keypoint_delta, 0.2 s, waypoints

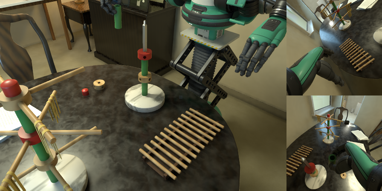R -104 232 844, 36 87 -34, -68 -1 -73, 21, tips 15 28 124, 24 64 125, 6 63 125, -10 43 56, -22 42 51. L 326 313 562, 0 100 0, 77 0 63, 96, tips 15 12 123, 21 -106 124, 4 -106 125, -13 -107 122, -28 -104 102. Base. Camera 627, 0 61 79, 100 0 0

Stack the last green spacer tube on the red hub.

R559443467499492479518492500t502517495i498490497m500493497r500500500l500500500 L500500500 B500500500
